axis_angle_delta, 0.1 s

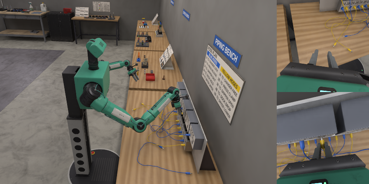R 743 -55 233, 38 -1 -93, -1 -100 0, 13. L 381 554 217, 56 -27 -79, -44 -90 0, 33. Base. Camera 388 -1402 1184, 1 87 -50, 100 1 3

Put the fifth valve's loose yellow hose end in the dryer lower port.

right position: 0.7 0.0 0.0; rotation: 0.26 -0.87 0.43 0.2; gripper: 0.0
left position: 0.1 0.0 0.0
base: 0.0 0.0 0.0
